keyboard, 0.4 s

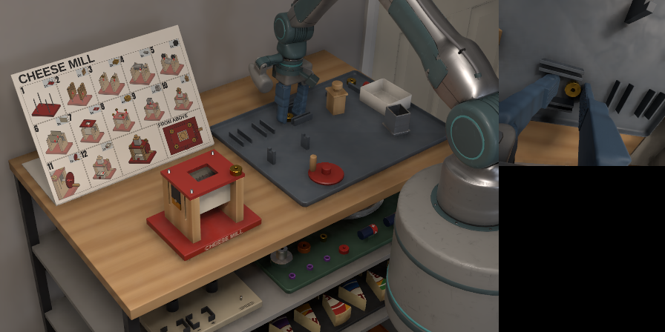R 96 1148 1785, -7 100 -5, -80 -8 -59, 38. Base. Camera 1165, 0 59 81, 100 -1 0

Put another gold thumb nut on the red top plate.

> a1 f2
